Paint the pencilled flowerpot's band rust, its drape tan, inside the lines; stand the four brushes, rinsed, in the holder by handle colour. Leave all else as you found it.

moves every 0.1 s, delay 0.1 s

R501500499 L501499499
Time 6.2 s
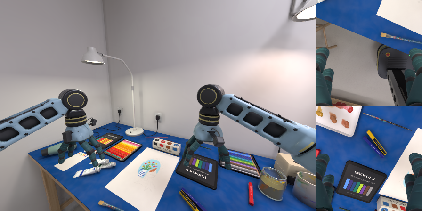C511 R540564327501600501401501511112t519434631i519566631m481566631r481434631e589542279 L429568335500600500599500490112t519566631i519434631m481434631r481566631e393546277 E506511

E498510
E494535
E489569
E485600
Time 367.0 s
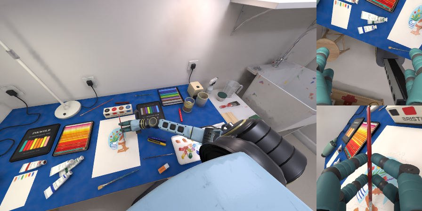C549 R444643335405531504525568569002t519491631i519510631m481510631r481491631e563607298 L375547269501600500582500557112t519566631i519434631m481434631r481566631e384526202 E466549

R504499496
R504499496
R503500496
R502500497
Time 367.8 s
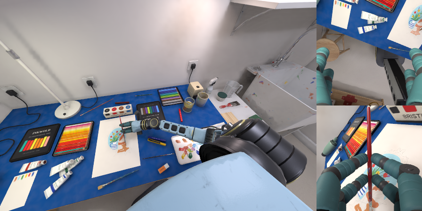C549 R445643333405531504525568569002t519491631i519510631m481510631r481491631e564607297 L375547269501600500582500557112t519566631i519434631m481434631r481566631e384526202 E466549

hold
R501499498
R502499497
R502499496
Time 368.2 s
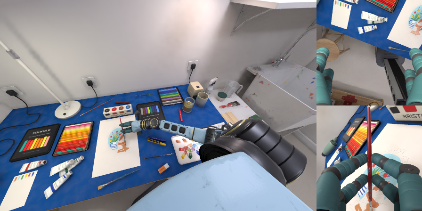C549 R445643333405531504525568569002t519491631i519510631m481510631r481491631e565607297 L375547269501600500582500557112t519566631i519434631m481434631r481566631e384526202 E466549

hold
R502499497
R502499497
hold
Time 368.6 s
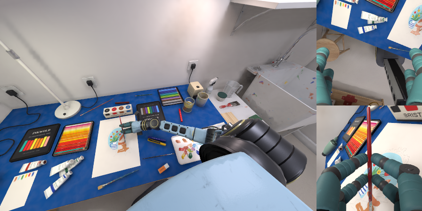C549 R446643332405531504525568569002t519491631i519510631m481510631r481491631e565607297 L375547269501600500582500557112t519566631i519434631m481434631r481566631e384526202 E466549

hold
hold
R502499499
R502499498
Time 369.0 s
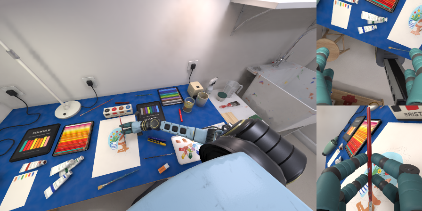C549 R446643332405531504525568569002t519491631i519510631m481510631r481491631e566607297 L375547269501600500582500557112t519566631i519434631m481434631r481566631e384526202 E466549

R503500497
R504501496
hold
R503500497
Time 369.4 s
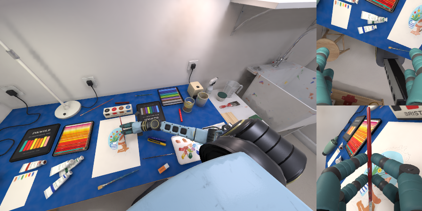C549 R447643331405531504526568569002t519491631i519510631m481510631r481491631e567607297 L375547269501600500582500557112t519566631i519434631m481434631r481566631e384526202 E466549

R503499497
R503499497
R503499497
hold
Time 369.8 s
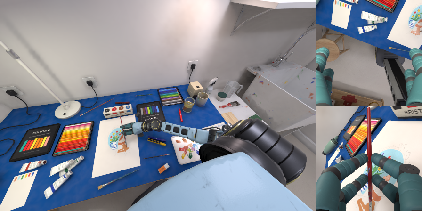C549 R447643330405531504526568569002t519491631i519510631m481510631r481491631e567607296 L375547269501600500582500557112t519566631i519434631m481434631r481566631e384526202 E466549

hold
hold
R500500499
R500499497
